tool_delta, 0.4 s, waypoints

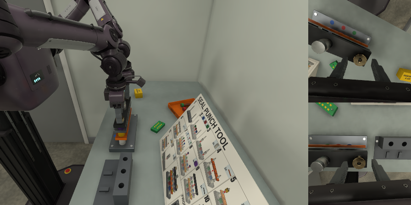R -124 369 489, -1 100 0, 13 0 -99, 56. L -129 369 674, 0 100 0, -37 0 93, 56. Base. Camera 1401, 2 53 85, 100 -3 0

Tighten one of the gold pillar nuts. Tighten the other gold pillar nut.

R467532441500500500500 L522555435500500488500 B500500500
